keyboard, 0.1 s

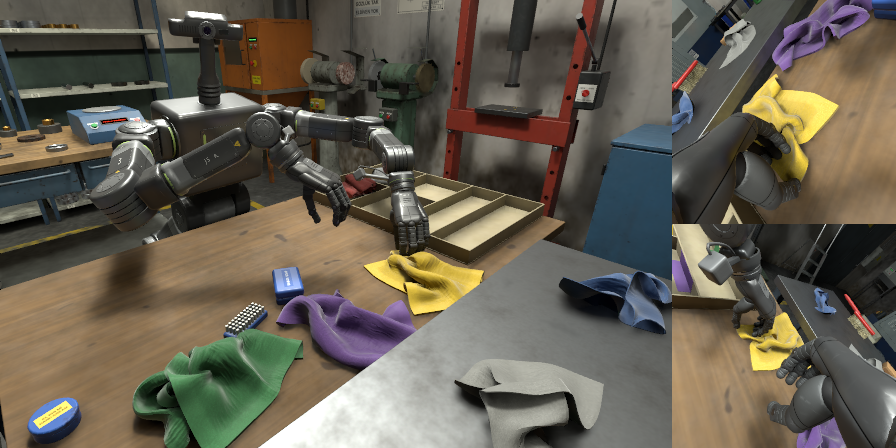R -24 341 778, 9 100 -1, 98 -9 -16, 30, tips 15 24 124, 21 70 125, 4 69 125, -13 70 122, -28 73 110. L 151 454 836, 1 100 -4, -14 4 99, 33, tips 15 -23 124, 21 -71 125, 4 -71 125, -13 -70 122, -28 -72 109. Base. Camera 1272, -1 42 91, 100 2 0

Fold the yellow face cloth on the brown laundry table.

R> x1 L> x26 thumb 1 -9 -3 index 0 5 -1 middle 0 3 -1
